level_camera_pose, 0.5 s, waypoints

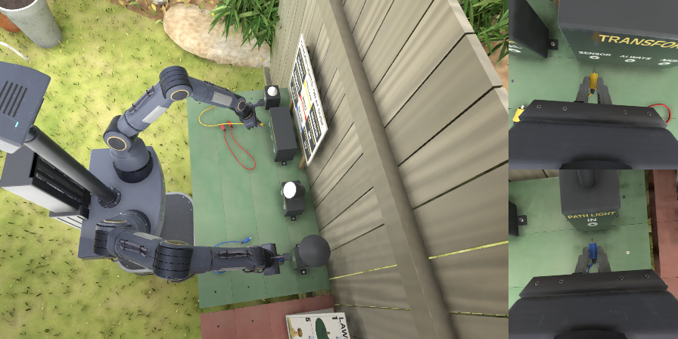R 161 1263 140, 50 86 7, 14 0 -99, 14. L 80 1259 761, 49 87 7, 13 0 -99, 14. Base. Camera 1315, 4 92 39, 100 -5 0
R540816285550586507514500401014 L520815440549587507513500401014 B500500500

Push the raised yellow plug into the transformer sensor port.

R540816285550586507514500401000 L520815441548587506513500401000
